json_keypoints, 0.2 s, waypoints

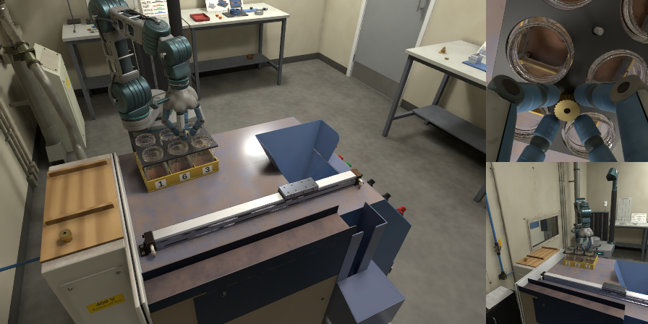R 439 44 138, -1 0 -100, -94 35 1, 28, tips 0 -23 158, 23 0 158, 0 24 158, -24 0 157. Base. Camera 1316 -132 696, -72 32 -62, 40 92 1
{"arm": {"points": [440.0, 44.5, 257.6, 461.8, 35.8, 137.4, 416.6, 52.5, 137.7], "thumb": [0.0, -23.2, 157.5], "index": [23.4, 0.0, 157.6], "middle": [0.0, 23.9, 157.5], "ring": [-24.0, 0.0, 157.3]}, "base": [0.0, 0.0, 0.000]}

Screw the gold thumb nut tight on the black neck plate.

{"arm": {"points": [439.1, 44.5, 255.8, 458.6, 45.0, 135.8, 420.0, 43.5, 135.8], "thumb": [0.0, -18.1, 156.1], "index": [16.4, 0.0, 155.7], "middle": [0.0, 17.2, 155.6], "ring": [-17.3, 0.0, 155.4]}, "base": [-0.1, 0.0, 0.000]}
